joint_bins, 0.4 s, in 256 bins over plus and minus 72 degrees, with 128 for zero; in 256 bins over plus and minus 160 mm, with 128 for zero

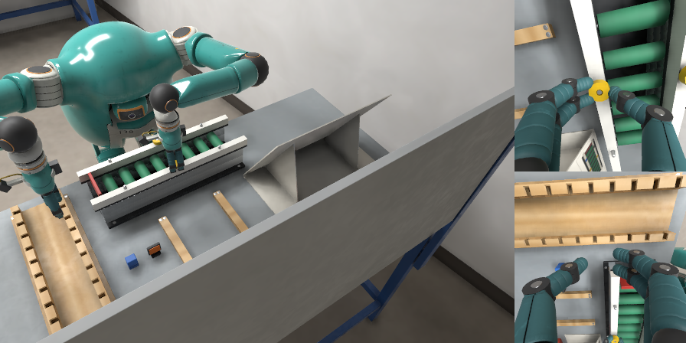R joints 127 89 -79 101 -69 101 41, 480 -320 183, 1 0 -100, -100 -2 -1, 31, tips 0 -25 145, 12 24 146, -12 24 146. L joints 123 43 -69 100 -76 98 -107, 445 2 125, -1 0 -100, -98 22 1, 16, tips 0 18 145, 12 -17 145, -12 -14 145. Torso joints 386. Base. Camera 1206 -264 984, -53 39 -75, 55 84 5

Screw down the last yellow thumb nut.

128 128 128 128 128 128 128 64 128 128 128 128 128 128 128 128 128 123 125 135 128 124 134 50 3 128 136 133 128 123 131 128 124 130 128 128 128 128
